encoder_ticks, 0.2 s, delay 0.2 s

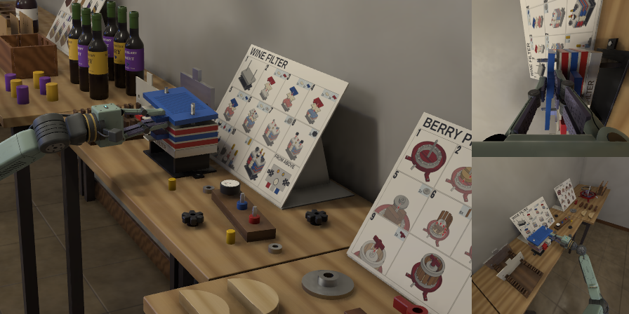R joints 102 35 -69 115 -82 48 45, 738 -201 137, 89 45 3, 1 4 -100, 13. Torso joints 590. Base. Camera 876 -1866 655, 3 94 -34, 100 -2 3
3205,2448,1261,3360,1117,2599,2564,13,590,0,0,2048

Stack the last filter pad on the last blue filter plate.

3215,2443,1253,3360,1111,2609,2549,27,590,0,0,2048
